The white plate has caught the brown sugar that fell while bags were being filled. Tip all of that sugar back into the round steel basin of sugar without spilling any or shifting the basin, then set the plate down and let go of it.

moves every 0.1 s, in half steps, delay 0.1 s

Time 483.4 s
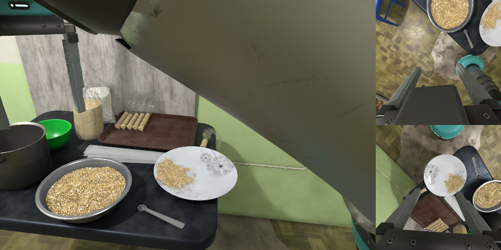C528 R528544405500600500422500437080e590511402 L453537324500600500578500563080e495491272

hold
R500496500 L500496500
R500484500e500484500 L500484500e500484500
R500466500e500466500 L500468500e500466500
R500454500e500456500 L500454500e501456501
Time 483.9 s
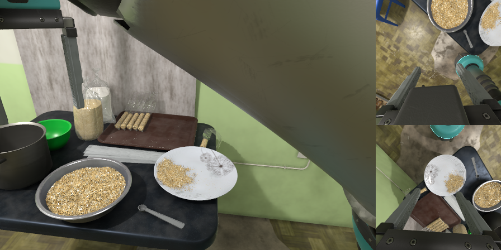C528 R528541405500600500422500437080e590510402 L453535324500600500578500563080e495489272

R500450500e497454497 L500450500e501456501
R500452500e499456499 L500452500e501458501
R500456500e499458499 L500456500e501458501
R500462500e500460500 L500460500e500460500
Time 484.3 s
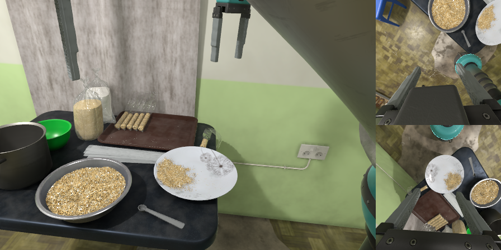C528 R528531405500600500422500437080e589500401 L453525324500600500578500563080e495480272

R500464500e501462501 L500464500e499462499
R500462500e500460500 L500462500e500460500
R500462500e500460500 L500462500e500460500
R500470500e503466503 L500470500e497464497
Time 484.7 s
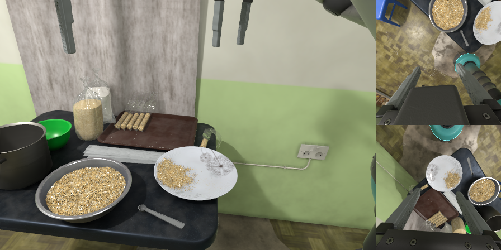C528 R528522405500600500422500437080e589491401 L453515324500600500578500563080e495471272

R500486500 L500486500
hold
hold
hold
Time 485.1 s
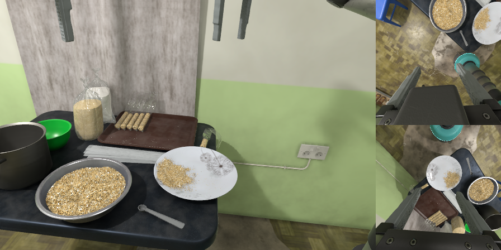C528 R528519405500600500422500437080e590487402 L453513324500600500578500563080e495466272

hold
hold
R497502500
R496508499497502503500
R489518497496506504500
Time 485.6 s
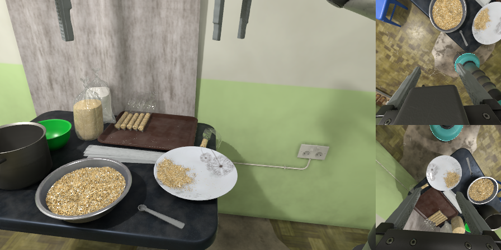C528 R528519405500600500422500437080e589487401 L454512324500600500578500563080e495466272

R483530498493510507500
R476542493489514512500
R473550491486518514500e513530515
R469558487483522515500
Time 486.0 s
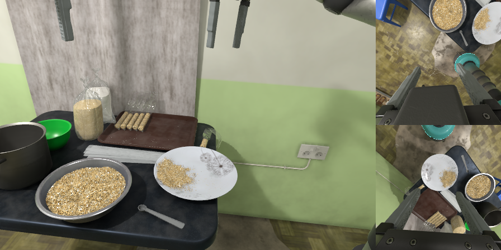C528 R524525404494600495418492443080e590491403 L453512324500600500578500563080e495466272

R464566482479526516500
R461572477475530518500e520552517
R463576473471536519500
R465576467465538519500e530562515 L500500500
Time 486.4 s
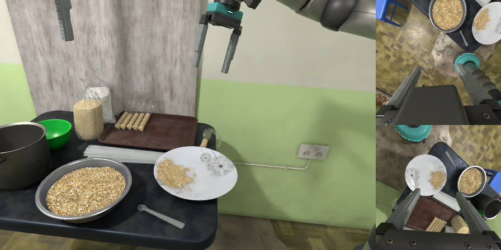C528 R516540400480596482411474463080e593501407 L453512324500600500578500563080e495466272

R465578461458542518500
R468576458454546517500e537570508
R472572454451550514500
R478566454445554511500
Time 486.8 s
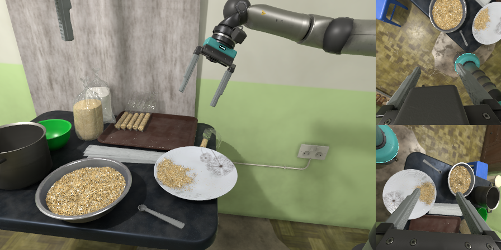C528 R509557392459584464409458503080e600516409 L453512324500600500578500563080e494465272

R483562454441556510500e551572496
R491556458437556508500
R499550460432558504500
R506542467429560502500e562560482
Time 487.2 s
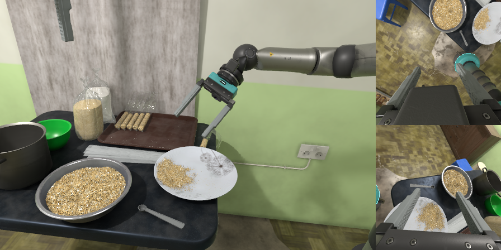C528 R505571381437562453425466557080e611532408 L453512324500600500578500563080e495466272

R515538473425560500500
R524536481425560500500
R532534489424560499500
R540532496425558497500
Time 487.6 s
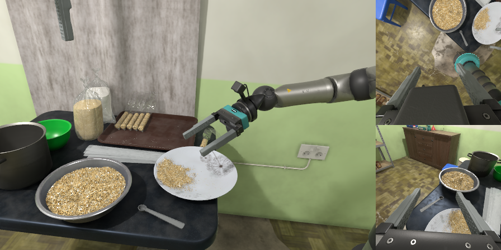C528 R509580375416537460461510591080e625545403 L453512324500600500578500563080e495466272

R548532502428556497500
R554530507429556499500e564526465
R561530511432556499500
R565530513435554499500e557514469
